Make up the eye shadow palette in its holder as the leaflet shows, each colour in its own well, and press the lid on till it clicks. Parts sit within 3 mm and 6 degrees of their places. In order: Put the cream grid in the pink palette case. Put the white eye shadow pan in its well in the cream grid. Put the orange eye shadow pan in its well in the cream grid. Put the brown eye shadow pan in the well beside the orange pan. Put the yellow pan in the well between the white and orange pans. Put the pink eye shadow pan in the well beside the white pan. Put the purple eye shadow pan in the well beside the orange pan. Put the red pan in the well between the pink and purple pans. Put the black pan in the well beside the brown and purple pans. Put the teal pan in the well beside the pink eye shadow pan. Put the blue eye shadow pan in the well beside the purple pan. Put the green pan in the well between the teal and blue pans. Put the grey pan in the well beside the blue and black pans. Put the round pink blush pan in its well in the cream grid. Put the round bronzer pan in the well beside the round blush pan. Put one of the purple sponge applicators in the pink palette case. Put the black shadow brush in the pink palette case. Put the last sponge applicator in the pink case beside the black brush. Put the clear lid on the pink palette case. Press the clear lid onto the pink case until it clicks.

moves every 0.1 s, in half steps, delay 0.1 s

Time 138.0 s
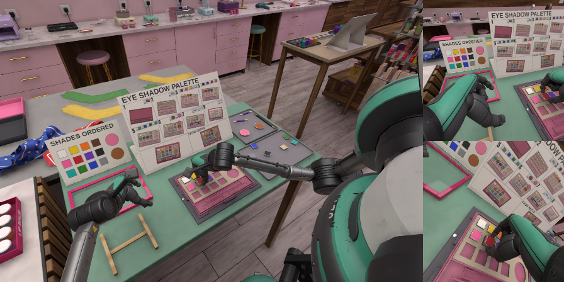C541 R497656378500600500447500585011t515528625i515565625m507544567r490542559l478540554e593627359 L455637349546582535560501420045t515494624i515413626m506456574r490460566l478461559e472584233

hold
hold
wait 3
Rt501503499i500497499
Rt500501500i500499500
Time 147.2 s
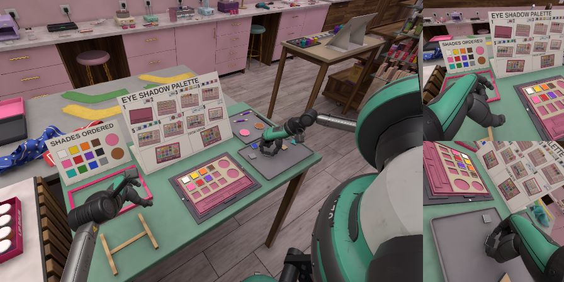C541 R565660419500600500406499533012t515528624i515565625m506544574r490540565l478539559e655596363 L455637349546582535560501420045t515494624i515413626m506456574r490460566l478461559e472584233

R500498500m500500497r500500497
R500492500t500506499m500500497r500500497l501501498
R500482500m500500497l501501498
R498472499
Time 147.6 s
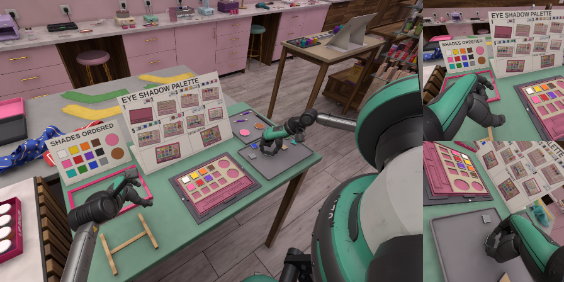C541 R565659419500600500406500533011t515528624i515565625m506544570r490540561l479540556e655596363 L455637349546582535560501420045t515494624i515413626m506456574r490460566l478461559e472584233

R494468498500498500500m500500497r500501498l500500498
R488470493500494500500
R478476486500488500500
R463486478500480500500
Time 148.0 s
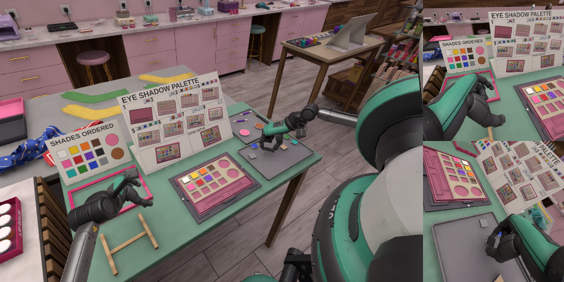C541 R564654418500600500405500532011t515528624i515565625m506544567r490541559l479540554e655594364 L455637349546582535560501420045t515494624i515413626m506456574r490460566l478461559e472584233

R450494473500474500500
R439498468500470500500
R434498464500468500500
R433498461500466500500
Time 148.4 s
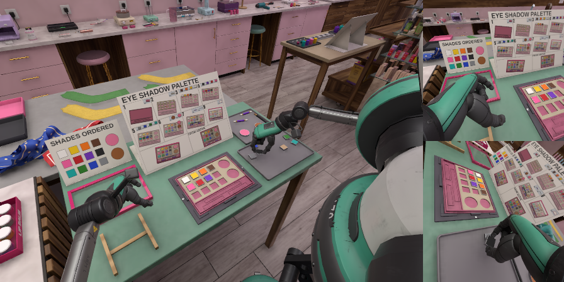C541 R555652413500600501401500515011t515528624i515565625m506544566r490541559l478540553e652593371 L455637349546582535560501420045t515494624i515413626m506456574r490460566l478461559e472584233

R431498460499466502500
R431498460497466501500
R433498463499466502500
R432498465499466502500
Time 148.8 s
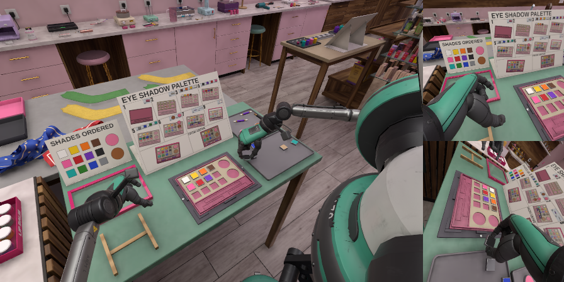C541 R539652404500600500401500487011t515528624i515565625m506544566r490541559l478540553e643590383 L455637349546582535560501420045t515494624i515413626m506456574r490460566l478461559e472584233

R432500465499468502500
R434500465499470502500
R440500466499472502500
R445498470500474500500
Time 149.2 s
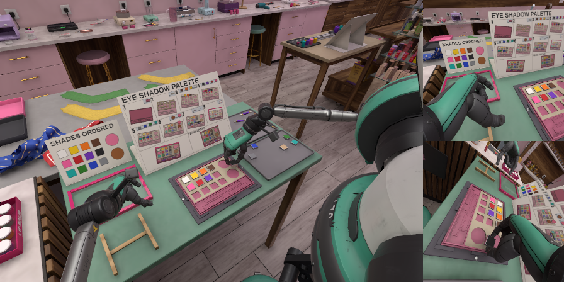C541 R525652397500600500406500466011t515528624i515565625m506544566r490541559l478540553e630594389 L455637349546582535560501420045t515494624i515413626m506456574r490460566l478461559e472584233

R453498472500476500500
R458496474499478502500
R464498476499480502500
R471502481500484500500
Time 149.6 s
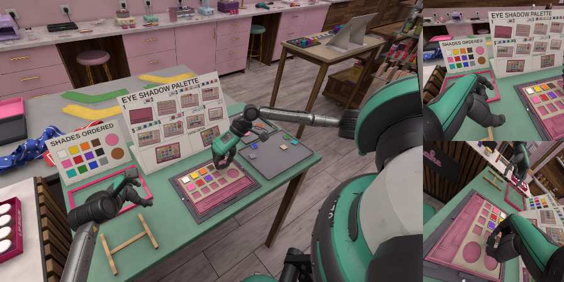C541 R515652391500600500413500450011t515528624i515565625m506544566r490541559l478540553e618601390 L455637349546582535560501420045t515494624i515413626m506456574r490460566l478461559e472584233

R479506486500488500500
R486510491
R493514495
R496516499
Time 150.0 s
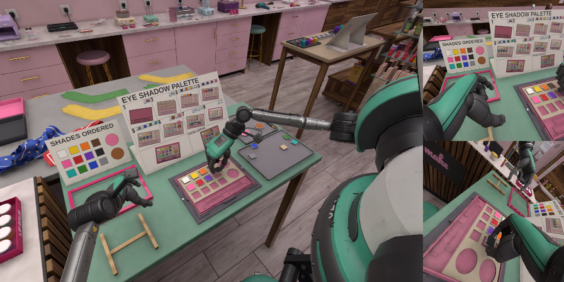C541 R512653389500600500417500444011t515528624i515565625m506544566r490541559l478540553e612604389 L455637349546582535560501420045t515494624i515413626m506456574r490460566l478461559e472584233

R500512500502498501500
R500506500
R500502500500500500500
hold
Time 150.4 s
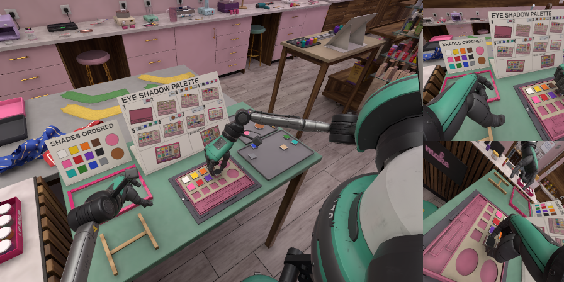C541 R511656389500600500418500443011t515528624i515565625m506544566r490541559l478540553e611605389 L455637349546582535560501420045t515494624i515413626m506456574r490460566l478461559e472584233

hold
hold
Rt502506499r500501500
hold
hold
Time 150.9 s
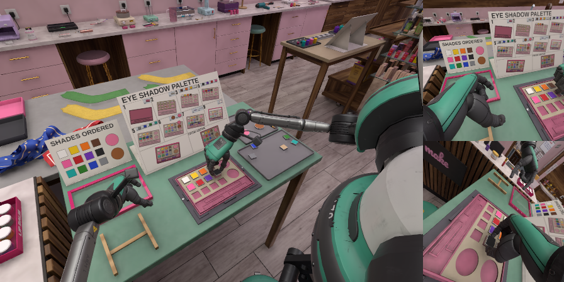C541 R511656389500600500418500443011t516528624i515565625m506544566r490541559l478540553e611605388 L455637349546582535560501420045t515494624i515413626m506456574r490460566l478461559e472584233

hold
R500500500
R500502500
hold
Rt499506499
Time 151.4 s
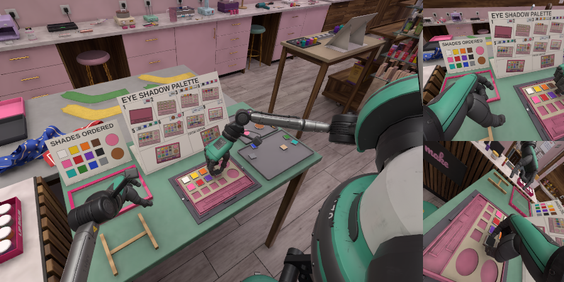C541 R511656389500600500418500443011t516528624i515565625m506544566r490541559l478540553e611605388 L455637349546582535560501420045t515494624i515413626m506456574r490460566l478461559e472584233

hold
hold
hold
hold
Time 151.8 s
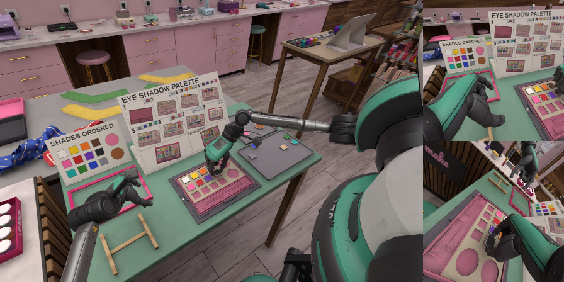C541 R511656389500600500418500443011t515528625i515565625m506544566r490541559l478540553e611605388 L455637349546582535560501420045t515494624i515413626m506456574r490460566l478461559e472584233

Rt500503499i500497499
Rt501500500i500499500
Rt500499500i500501500
Rt500498500i500502500
Rt500498500i500502500
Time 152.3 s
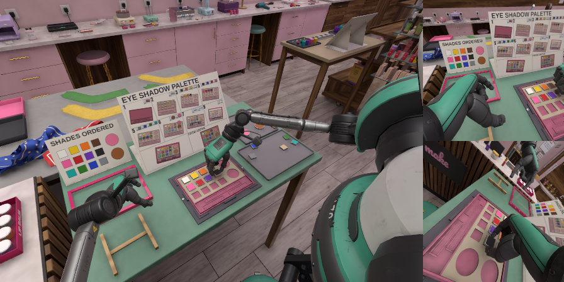C541 R511656389500600500418500443013t516527625i515566626m506544566r490541559l478540553e611605388 L455637349546582535560501420045t515494624i515413626m506456574r490460566l478461559e472584233

Rt500497500i500503500
Rm500500502r500500502l500500502
Rt500499500m500499504r500499504l500499504
Rm500500506r500499505
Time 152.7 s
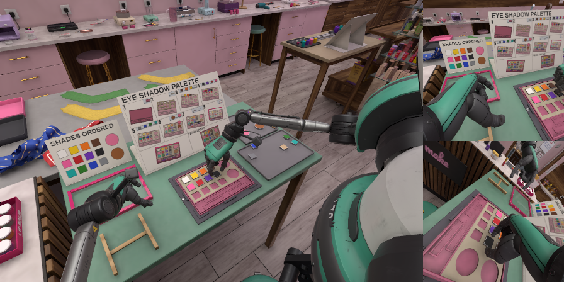C541 R511656389500600500418500443017t515525625i515569626m506544566r490542559l478540553e611605388 L455637349546582535560501420045t515494624i515413626m506456574r490460566l478461559e472584233

Rm500500502r500499503l501499504
Rm500500502r500500502l500500502
Rm500500502r500500502l500500502
Rl500500501
Rm500500502
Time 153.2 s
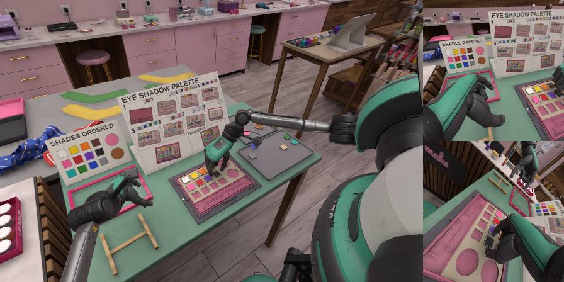C541 R511656389500600500418500443017t515524625i515570626m507543572r490540565l478539559e611605388 L455637349546582535560501420045t515494624i515413626m506456574r490460566l478461559e472584233

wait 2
R504492501m500501501
R508486503500502500500
R518484509500506500500
R531488515500512500500
